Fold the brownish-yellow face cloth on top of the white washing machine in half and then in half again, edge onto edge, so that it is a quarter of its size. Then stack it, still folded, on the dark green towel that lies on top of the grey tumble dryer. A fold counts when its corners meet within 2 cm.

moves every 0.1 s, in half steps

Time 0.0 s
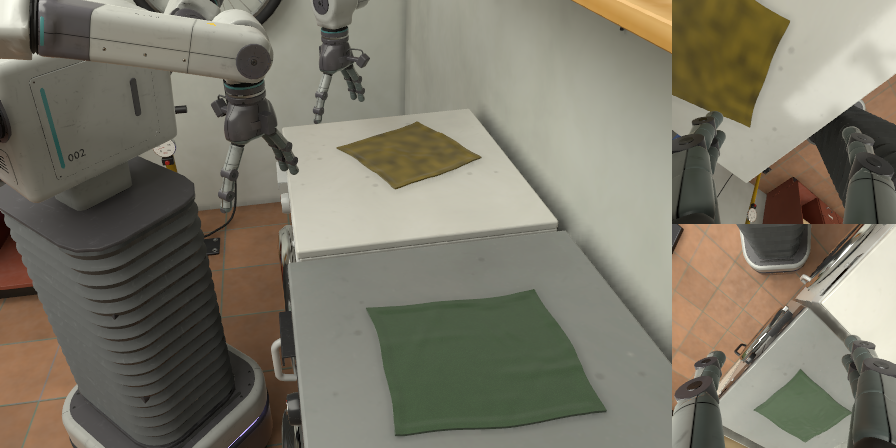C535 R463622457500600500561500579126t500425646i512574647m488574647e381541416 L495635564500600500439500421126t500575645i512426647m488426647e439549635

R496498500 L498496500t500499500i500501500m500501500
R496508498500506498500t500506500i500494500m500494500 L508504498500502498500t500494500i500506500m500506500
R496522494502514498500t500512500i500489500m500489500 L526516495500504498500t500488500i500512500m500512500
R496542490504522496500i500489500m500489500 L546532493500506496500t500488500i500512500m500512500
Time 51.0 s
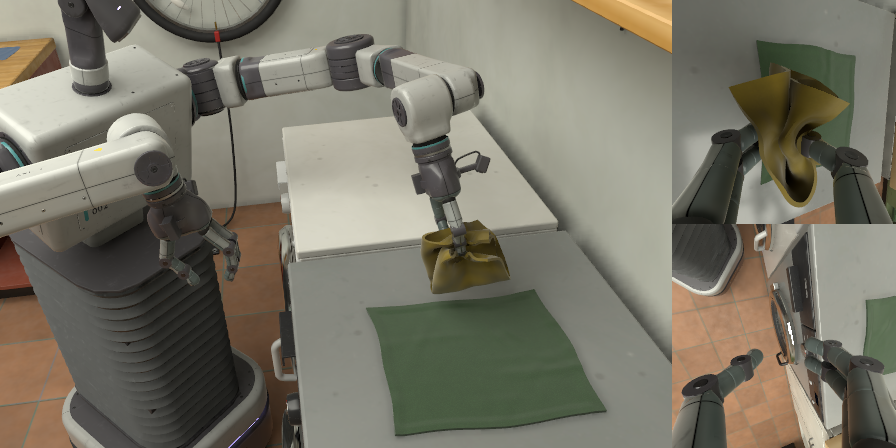C535 R444645428524597501597476500045t500468645i512531647m488530647e350592378 L544645441526592469505467406001t500514643i512495643m488495643e503604549

hold
hold
hold
hold
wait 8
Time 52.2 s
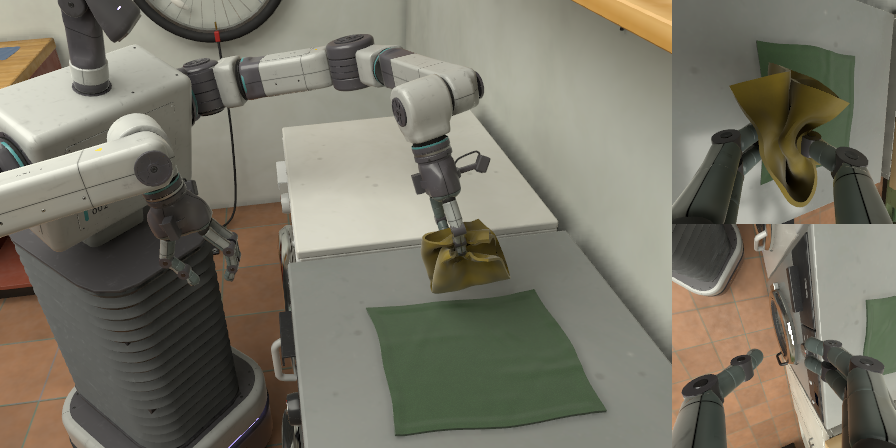C535 R444645428524597501597476500045t500468645i512531647m488530647e350592378 L544645441526592469505467406001t500514643i512495643m488495643e503604549

L498508490500500502500
L497522476504500504500
L497536462506500506500
L499540452506500506500
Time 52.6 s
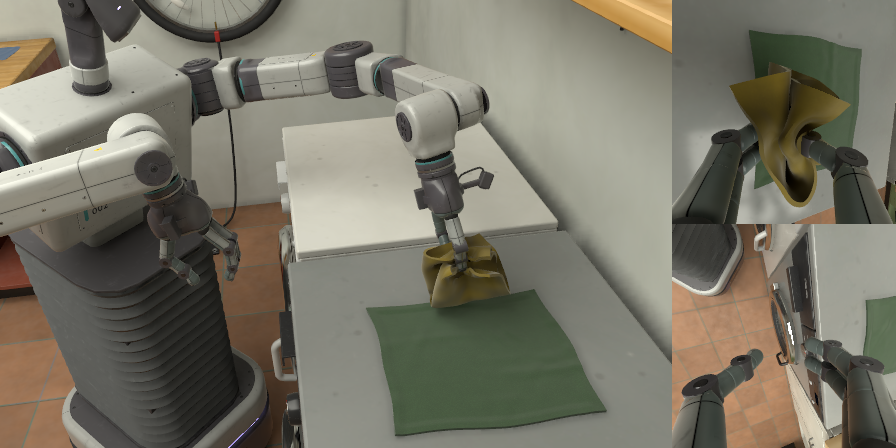C535 R444645428524597501597476500045t500468645i512531647m488530647e350592378 L544650436524593472506470405001t500514643i512495643m488495643e502606543

L498540448506500504500
L498536448504502504500
L501536450
R498496502 L501534450502500502500
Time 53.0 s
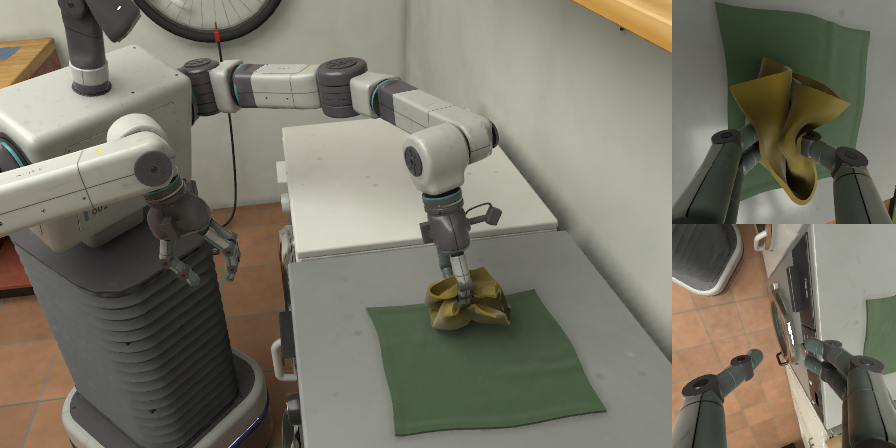C535 R444645428524597501597476500045t500468645i512531647m488530647e350592378 L544660424520595475506474404001t500513643i512495643m488495643e498609528

L501532454
L499532456
L501528466
L501526470
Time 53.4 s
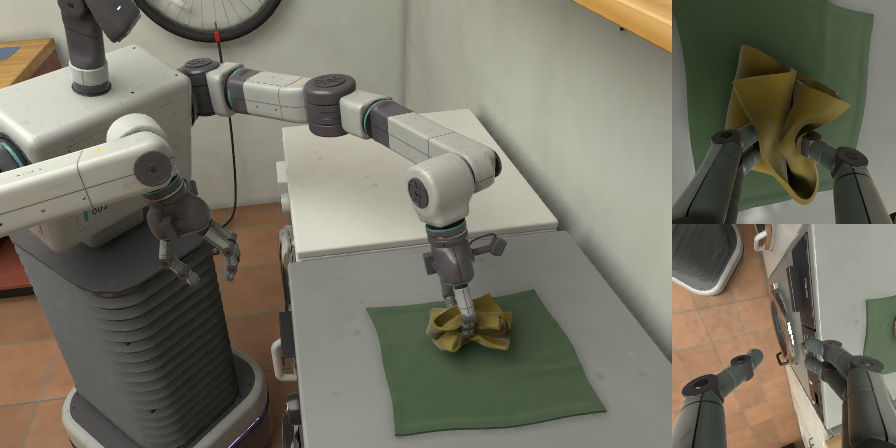C535 R444645428524597501597476500045t500468645i512531647m488530647e350592378 L544667415520595476506475403001t500513643i512495643m488495643e492613516

L501518480
L498512488
L498506496
hold
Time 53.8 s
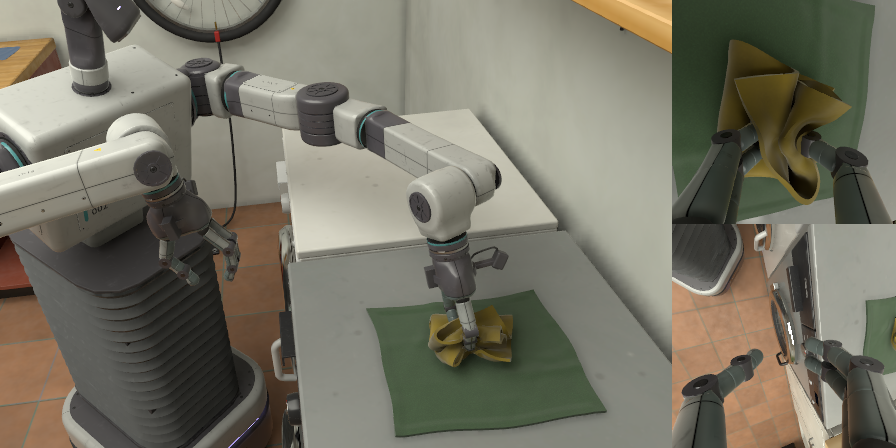C535 R444645428525597501597475500045t500468645i512531647m488530647e350592378 L544669412520595476506475403001t500513643i512495643m488495643e488615510

hold
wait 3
L498496508
hold
hold
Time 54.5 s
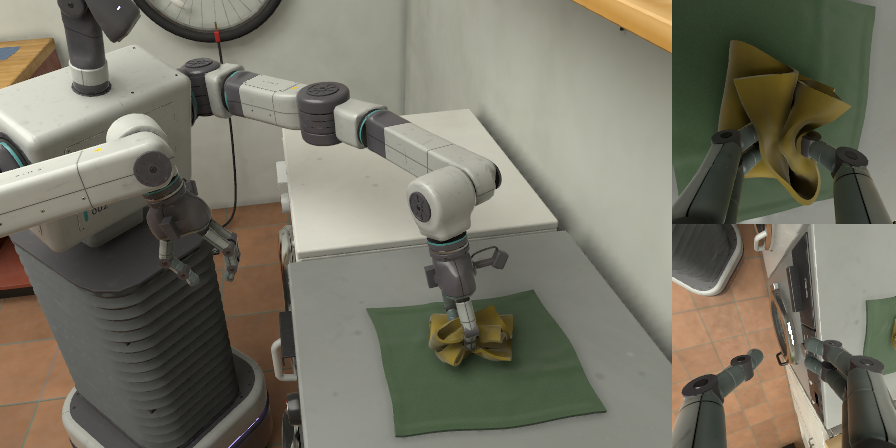C535 R444645428525597501597475500045t500468645i512531647m488530647e350592378 L544669412520595476506474404001t500513643i512495643m488495643e489615511

hold
L498496502500500500500i500517492
L498494502t500483491i500508496m500508496
L498492502t500500499i500492502m500492502
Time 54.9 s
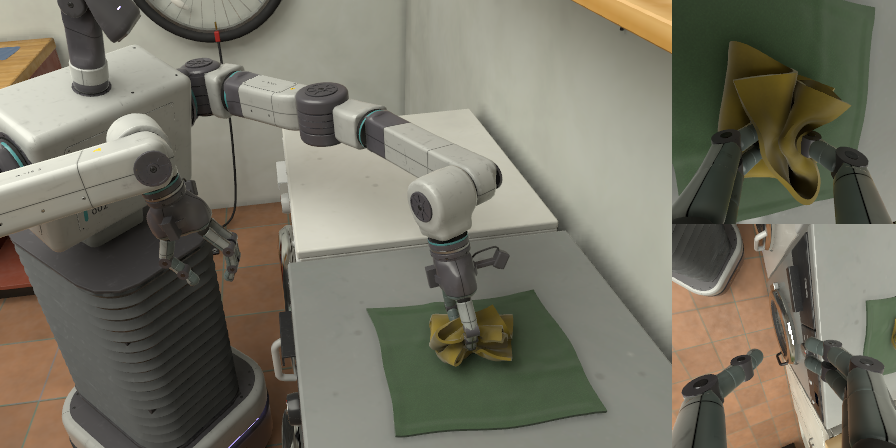C535 R444645428524597501597476500045t500468645i512531647m488530647e350592378 L545669412520595476506475403002t500514643i512494643m488495643e488615510

L496492500498500498500t500512502i500481503m500480503
L496492498t500514502i500479503m500479503
L498492496496500496500t500515502i500482502m500480502
L498490494494500496500t500507501i500492501m500485501
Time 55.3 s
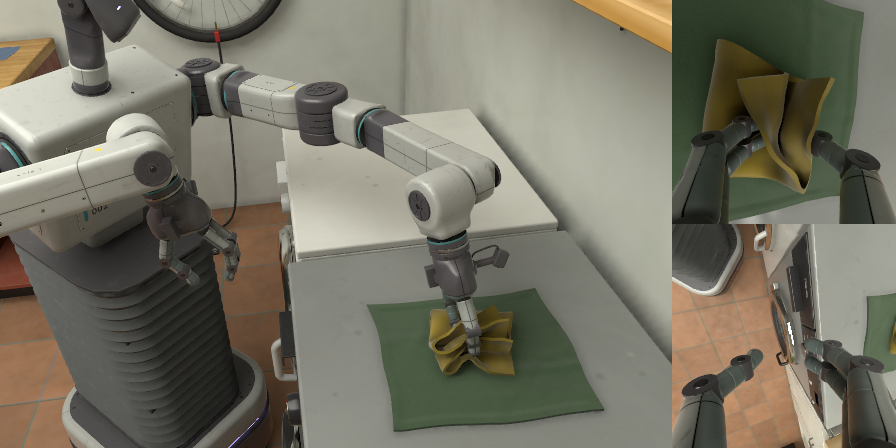C535 R444645428525597501597475500045t500468645i512531647m488530647e350592378 L545668411522594475506473404036t500528645i512474647m488474646e488615509

L498490492494500496500t500501500i500498500
L500488490494500494500i500501500m500496501
L498488488494500494500t500493499i500506499m500506500
L500486486492500492500t500487496i500511497m500514497
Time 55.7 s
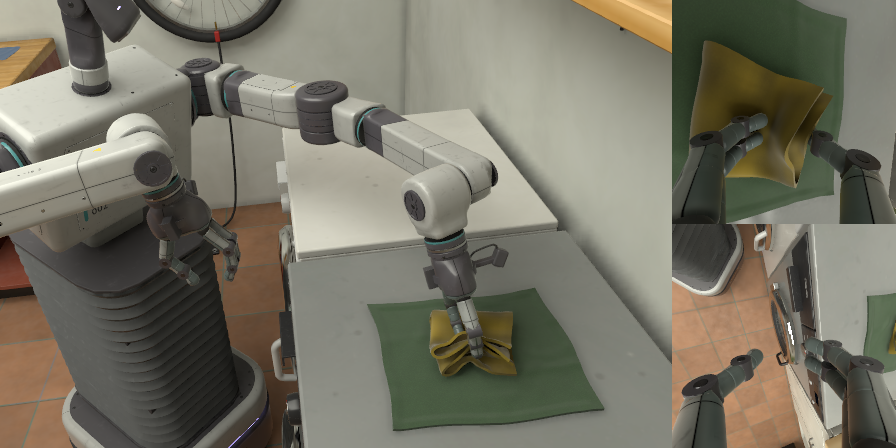C535 R444645428524597501597476500045t500468645i512531647m488530647e350592378 L545666408525592471505469405035t500525645i512476646m488471647e488614510

L498484484492500492500t500482494i500514496m500519496
L499482482492500492500t500488496i500510497m500513497
L499480482492500492500t500496500i500504500m500506500
L499476482490500492500t500502502m500501501
